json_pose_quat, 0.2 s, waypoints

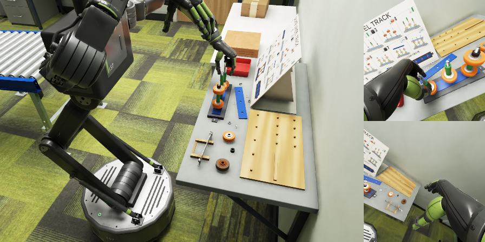R 405 -134 1281, 0 0 -100, 100 0 0, 96, tips 15 -12 123, 21 106 124, 4 106 125, -13 107 122, -28 104 102. L 460 283 907, 0 -26 -97, -100 0 0, 20, tips 15 -23 124, 15 -71 125, 7 -44 73, -10 -42 64, -22 -39 60. Base. Camera 595 -816 1599, -22 71 -67, 96 27 -3
{"right": {"position": [0.405, -0.134, 1.281], "rotation": [0.001, -0.707, -0.707, 0.001], "gripper": 0.096, "thumb": [0.015, -0.012, 0.123], "index": [0.021, 0.106, 0.124], "middle": [0.004, 0.106, 0.125], "ring": [-0.013, 0.107, 0.122], "little": [-0.028, 0.104, 0.102]}, "left": {"position": [0.460, 0.283, 0.907], "rotation": [0.092, 0.702, -0.700, 0.093], "gripper": 0.020, "thumb": [0.015, -0.023, 0.124], "index": [0.015, -0.071, 0.125], "middle": [0.007, -0.044, 0.073], "ring": [-0.010, -0.042, 0.064], "little": [-0.022, -0.039, 0.060]}, "base": [0.000, 0.000, 0.000]}

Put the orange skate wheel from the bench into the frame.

{"right": {"position": [0.405, -0.134, 1.282], "rotation": [0.001, -0.707, -0.707, 0.000]}, "left": {"position": [0.458, 0.283, 0.985], "rotation": [0.094, 0.703, -0.699, 0.095], "gripper": 0.019, "middle": [0.007, -0.043, 0.074], "ring": [-0.010, -0.040, 0.066], "little": [-0.021, -0.039, 0.059]}, "base": [0.000, 0.000, -0.001]}
